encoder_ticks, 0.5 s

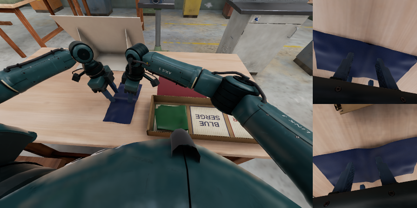R joints 74 -12 -79 63 -105 81 158, 443 189 37, -2 26 -97, -100 -7 0, 44. L joints 56 63 -58 107 87 -85 -46, 432 269 39, 1 -26 -97, 100 8 -1, 46. Torso joints 361. Base. Head 10 52. Camera 103 13 442, 61 11 -79, 17 -98 0
2888,1909,1153,2763,848,2974,3846,44,2687,2764,1385,3268,3040,1079,1525,46,361,0,0,2048,2162,2640

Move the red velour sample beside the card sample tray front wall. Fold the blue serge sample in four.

2879,1914,1149,2769,846,2971,3853,44,2680,2759,1381,3262,3034,1086,1513,45,361,0,0,2048,2161,2639
